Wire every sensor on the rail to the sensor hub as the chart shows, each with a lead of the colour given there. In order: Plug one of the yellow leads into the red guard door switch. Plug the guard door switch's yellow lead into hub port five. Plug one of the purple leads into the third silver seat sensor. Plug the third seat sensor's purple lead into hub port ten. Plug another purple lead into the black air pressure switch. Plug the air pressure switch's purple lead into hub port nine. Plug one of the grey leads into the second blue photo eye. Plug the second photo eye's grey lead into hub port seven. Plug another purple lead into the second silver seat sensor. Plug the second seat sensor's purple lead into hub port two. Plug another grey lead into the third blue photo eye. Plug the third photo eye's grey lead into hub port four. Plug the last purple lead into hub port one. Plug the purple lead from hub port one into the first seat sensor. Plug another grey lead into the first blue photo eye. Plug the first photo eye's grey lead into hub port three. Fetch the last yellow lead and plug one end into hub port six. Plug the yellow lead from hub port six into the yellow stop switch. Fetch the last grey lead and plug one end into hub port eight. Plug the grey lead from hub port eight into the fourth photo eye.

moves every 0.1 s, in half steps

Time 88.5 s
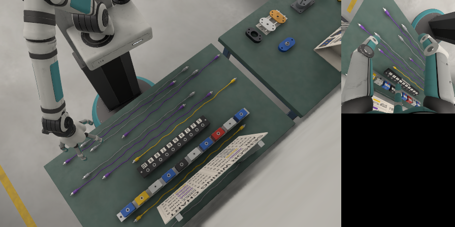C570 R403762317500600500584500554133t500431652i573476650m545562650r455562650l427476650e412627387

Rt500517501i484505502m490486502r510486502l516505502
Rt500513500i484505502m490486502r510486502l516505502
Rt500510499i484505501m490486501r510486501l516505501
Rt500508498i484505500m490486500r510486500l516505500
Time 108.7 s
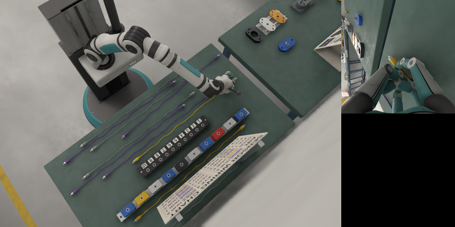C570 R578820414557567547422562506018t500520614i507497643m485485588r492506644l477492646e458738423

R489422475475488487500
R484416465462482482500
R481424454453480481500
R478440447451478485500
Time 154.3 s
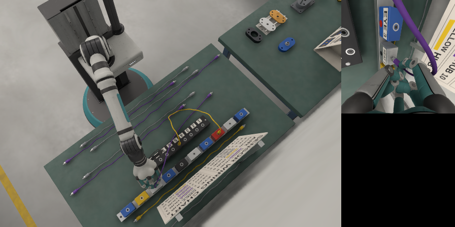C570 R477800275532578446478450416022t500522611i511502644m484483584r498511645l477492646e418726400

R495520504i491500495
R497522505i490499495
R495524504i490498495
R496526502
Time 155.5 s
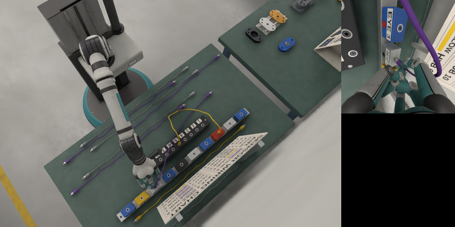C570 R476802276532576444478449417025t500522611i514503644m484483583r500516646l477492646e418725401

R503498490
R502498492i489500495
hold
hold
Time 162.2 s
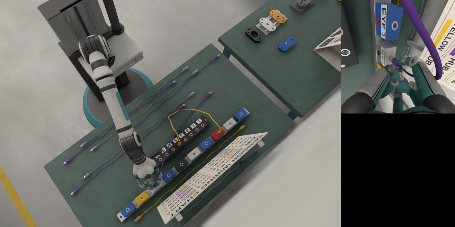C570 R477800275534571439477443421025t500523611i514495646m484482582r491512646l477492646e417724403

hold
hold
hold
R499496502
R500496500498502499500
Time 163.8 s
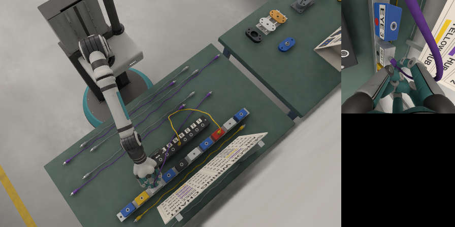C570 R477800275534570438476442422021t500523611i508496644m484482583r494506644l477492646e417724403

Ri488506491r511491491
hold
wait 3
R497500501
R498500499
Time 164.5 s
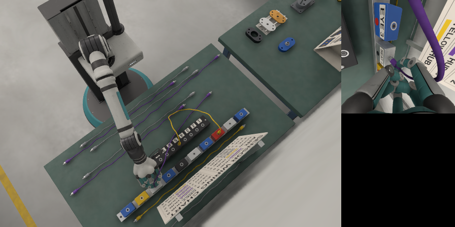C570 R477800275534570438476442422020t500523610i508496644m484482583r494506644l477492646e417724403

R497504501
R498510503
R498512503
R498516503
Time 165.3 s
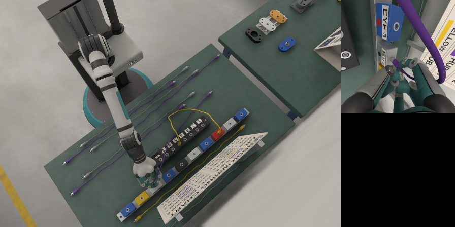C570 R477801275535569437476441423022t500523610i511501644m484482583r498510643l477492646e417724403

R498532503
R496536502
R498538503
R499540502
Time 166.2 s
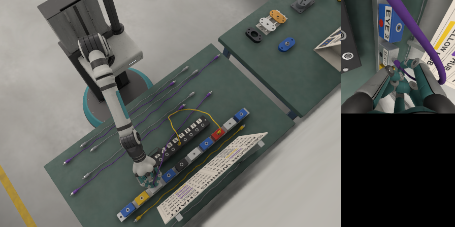C570 R476802276535568436475441423023t500523610i513503644m484482583r500513643l477492646e417723403

R505504487
R504504489
hold
hold
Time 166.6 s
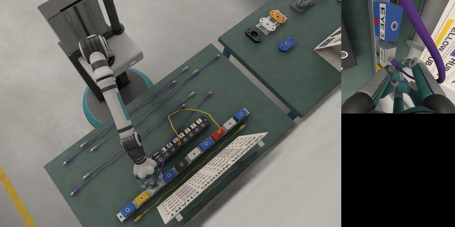C570 R477801274534570437476442422021t500523611i510499644m484482582r496508643l477492646e417724402

hold
R500510500
R502510497
R502512497
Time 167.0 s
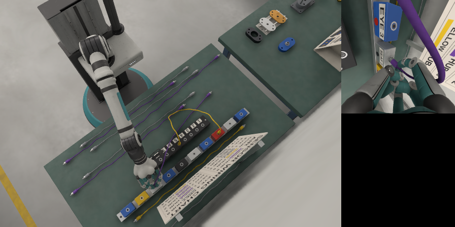C570 R478801274534570437476442422021t500523610i510498643m484482583r496508643l477492646e418725402

R501514498
R500516500
R500520500
R499522502
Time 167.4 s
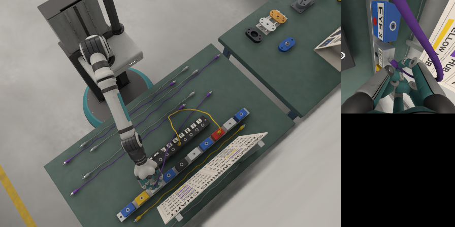C570 R478801273534570437476442422021t500523610i510499644m484482582r497508643l477492646e418725401

R499524502
R497526501r507488492
R496522502
hold
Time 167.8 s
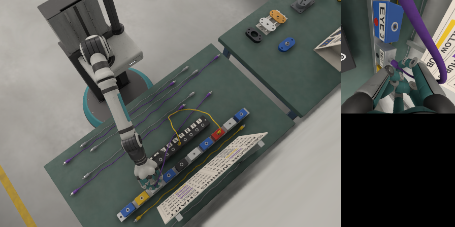C570 R478802274535569437476442423021t500523610i511499644m484482582r497509643l477492646e418725401

R499522502
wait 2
R497516501
R496510502
R496506502
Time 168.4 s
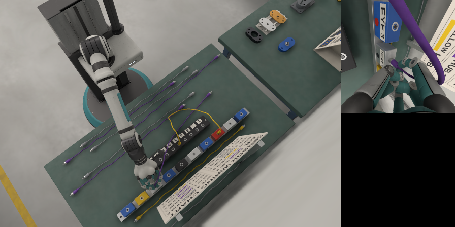C570 R478802274535570437476442422021t500523611i511499644m484482582r497509643l477492646e418725401

R496502502
hold
hold
hold
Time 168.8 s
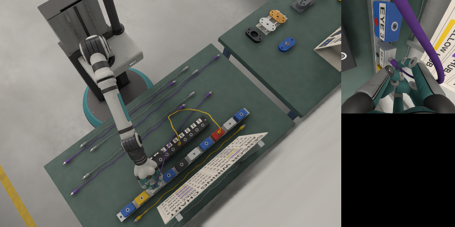C570 R478802274534570438476442422021t500523610i510498644m484482582r496508643l477492646e418725402

Ri506498500r496506500
R498504503
Ri506498500
Ri506497500r495506501
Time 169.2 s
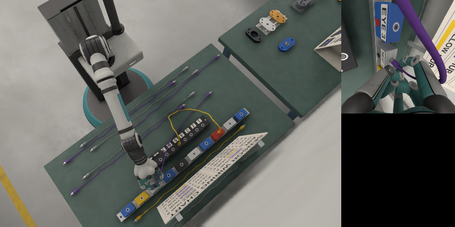C570 R477803274534571438476443422025t500523611i515497644m484482582r493513643l477492646e418725402

Ri503498500r497502501
Ri499499501r499499502
Ri494501500r502495500
Rr502496500
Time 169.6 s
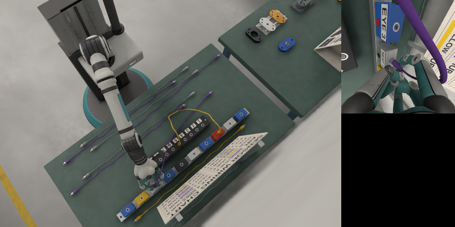C570 R477803274534571438476442422026t500523610i516495644m484482582r491513645l477492646e418725402

Ri496501501r501498501
Ri496501501r500500502
Ri494502500
Ri494502499
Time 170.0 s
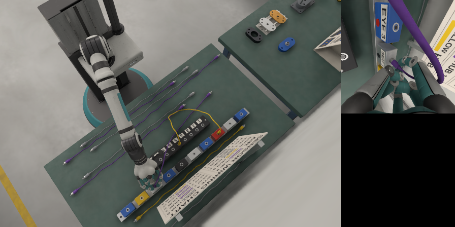C570 R478802274534570438476442422025t500523610i513496646m484482582r492512646l477492646e418725402

Ri495501500
Ri497500500
R488492516i498499499r501499500
R474478540i501498499r501498500
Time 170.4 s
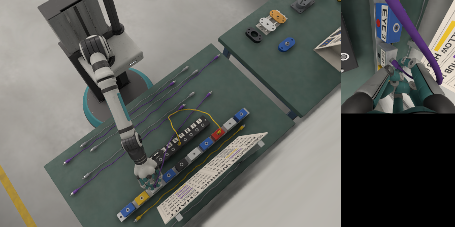C570 R477802275534571438476443422025t500523611i513496648m484482582r491513647l477492646e417724403

R466456568505504496500i504496499r501497499
R465438589513512487500i503499499r500499500
R480444607520516479500i501501500
R498468585519512484500r500501500
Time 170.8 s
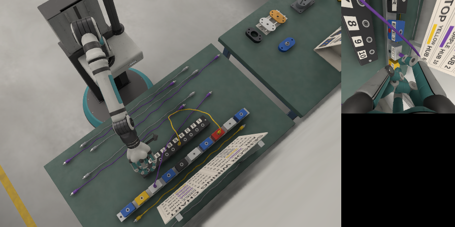C570 R471792294536572441466451420024t500523610i515494646m484482582r492511647l477492646e410713419

R505490538
hold
hold
hold
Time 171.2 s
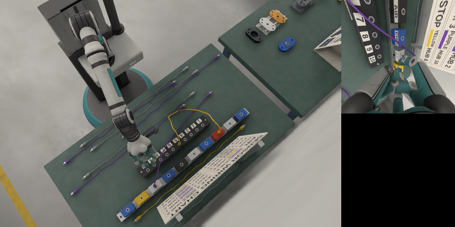C570 R472791298537574443463456418024t500523611i514495646m484482582r492511646l477492646e409712422

hold
R514488581523512481500
R531478654547524465500
R533474662552526464500
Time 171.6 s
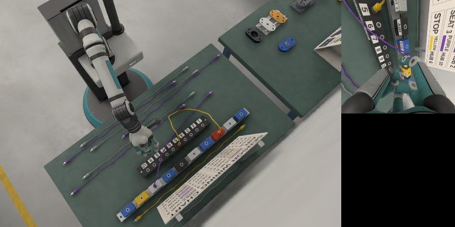C570 R475789315542577452451475417024t500523610i514496646m484482582r492511646l477492646e406709432

R532486633551524470500
R531492616551522473500
R534492611552522475500
R541494606555520479500
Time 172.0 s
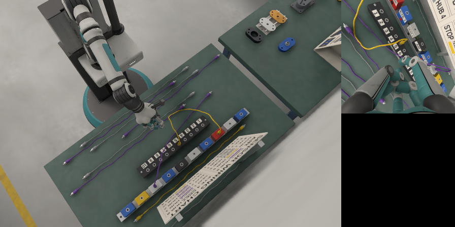C570 R483786343552581473435518426024t500523611i514496646m484482582r492511646l477492646e401707444

R553498599555518482500
R568504585558516486500
R582510573560512489500
R599518557560510494500
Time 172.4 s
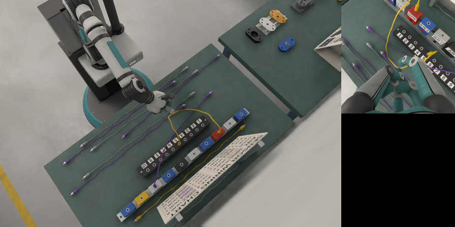C570 R497787363559581501431551450024t500523610i514496646m484482582r492511646l477492646e404707441

R609522547560510497500
R616532544558508500500
R613542544555506505500
R601556549551504507500
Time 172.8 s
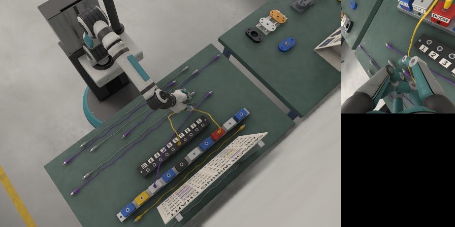C570 R522794374559575531427565480024t500523610i514496646m484482582r492511646l477492646e420714425

R588568552548502510500
R564572550538500511500
R543568542528498512500
R525550532516500508500
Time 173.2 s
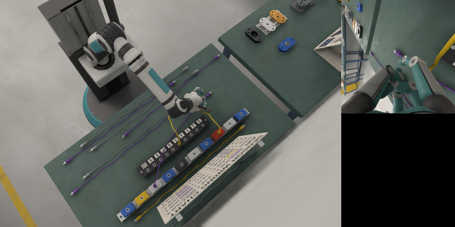C570 R537809385552568551421561499024t500523610i514496646m484482582r492511646l477492646e436724415

R514534520508500502500
R505516510
R501504503
hold
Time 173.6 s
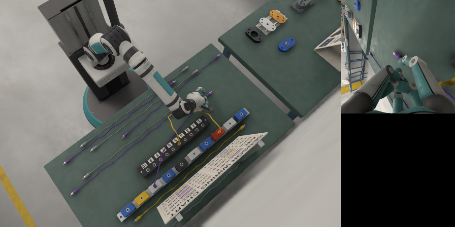C570 R539814388551567554420560501024t500523610i514496646m484482582r492511646l477492646e438726414

hold
hold
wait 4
R507506511
R516516524
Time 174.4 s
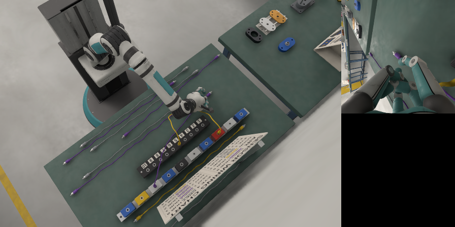C570 R540815388551567554420560501024t500523610i514496646m484482582r492511646l477492646e439726414

R520528526501502498500
R514534520503504499500
R505532510
R500522504500502500500
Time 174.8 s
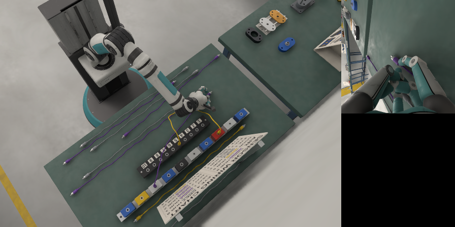C570 R543821393552567554420560503024t500523611i514496646m484482582r492511646l477492646e442729414

R497510501
R497502501
Ri501501501r500502501
Ri501502501
Ri494505499r506494498
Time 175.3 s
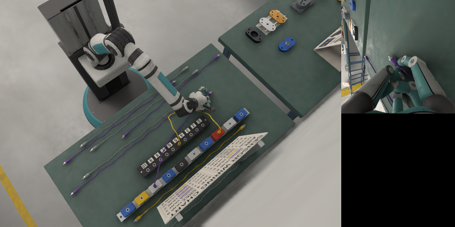C570 R544823393552567553420560503024t500523610i513495646m484482582r491510646l477492646e442729414

Ri487506492r509489492
Ri489506492r508491492
Rr507493493
hold
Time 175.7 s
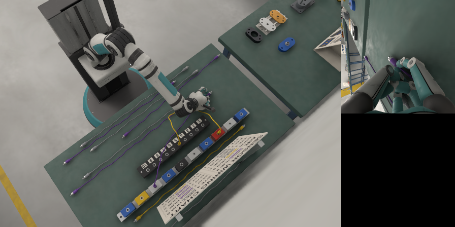C570 R544824393552567553420560503021t500523611i508496644m484482582r494506644l477492646e443729414

Ri493505495
hold
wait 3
R496468500497498498500
R487438502490498497500
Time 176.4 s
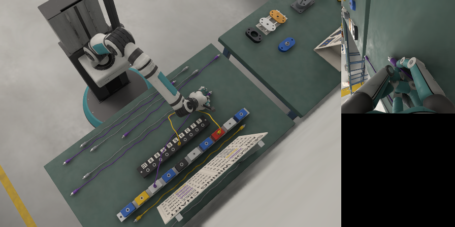C570 R543823393552567553420560503021t500523610i508496644m484482582r494506644l477492646e442728415

R457416505481498496500
R427410510473496498500
R400418512468494499500
R385434513466494503500
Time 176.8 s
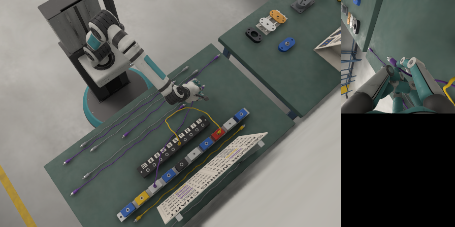C570 R529804394553575541422561489021t500523610i508496644m484482582r494506644l477492646e425714428

R378446506462494505500
R375452498456494507500
R378456478451496508500
R384460456448496509500
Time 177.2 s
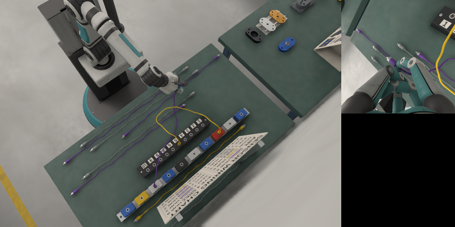C570 R503793392549586516421552468021t500523610i508496644m484482582r494506644l477492646e401707447

R395466435447498510500
R403470416448498513500
R408474408448498518500
R413476404448498520500
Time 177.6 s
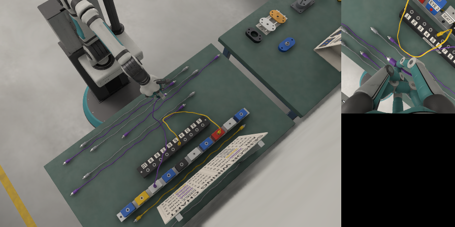C570 R481787375542589483418528450021t500523610i508496644m484482582r494506644l477492646e389707460

R420476401452498522500
R425478395455498524500
R438480386459496526500
R454482379462494529500
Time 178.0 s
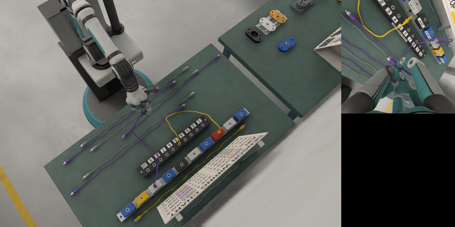C570 R467782355530585457417501444021t500523610i508496644m484482582r494506644l477492646e390707461

R474484372464492530500
R488488369466490529500
R497492365470488526500
R502498368474488524500
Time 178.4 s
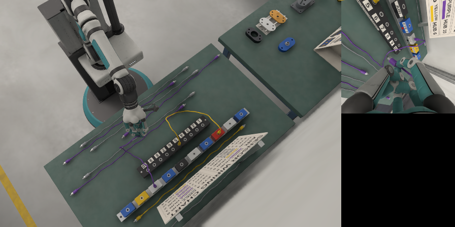C570 R461779323516576437426466441021t500523611i508496644m484482582r494506644l477492646e399706447

R502520375480490525500
R503550394487488525500
R501586436496486523500
R502610473503486523500
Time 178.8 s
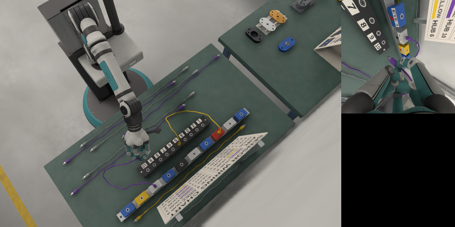C570 R462786303509572432438450439021t500523610i508496644m484482582r494506644l477492646e409710429

R512596479504492516500
R526568469
R527536467
R521512473500498500500
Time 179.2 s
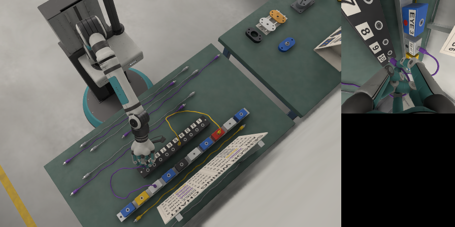C570 R466805297505575434446446435021t500523610i508496644m484482582r494506644l477492646e416716417

R511500486
R503500495
hold
hold
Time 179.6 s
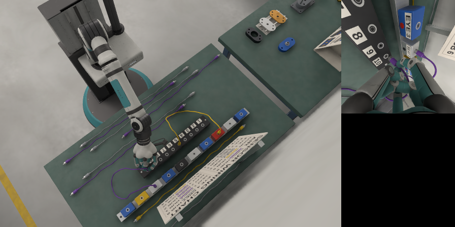C570 R468805294506575434447446435021t500523610i508496644m484482582r494506644l477492646e418717415

R497498501
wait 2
R494500506497500501500
R492502509495500501500
R494502506495500501500
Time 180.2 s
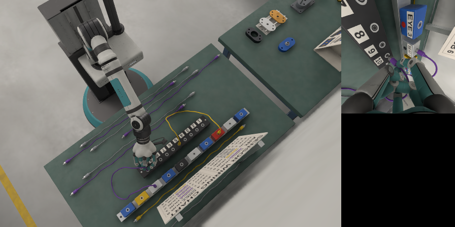C570 R468806295505573432447444436021t500523610i508496644m484482582r494506644l477492646e417716416

R498502503
R499504502
R497506501
R497506501
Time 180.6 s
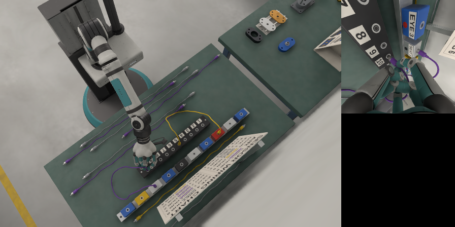C570 R468807295505573431447444436021t500523610i508496644m484482582r494506644l477492646e417716416

R498508503
R497510505
R497512505
R498512503
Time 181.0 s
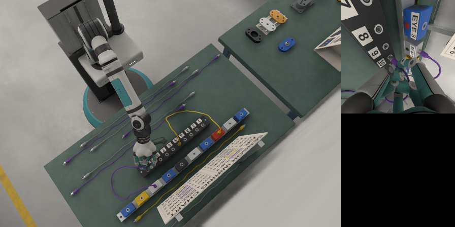C570 R468808295505572431447444437021t500523610i509498644m484482582r495508644l477492646e418716416

R498516503
R498516503
R497518505
R498518503
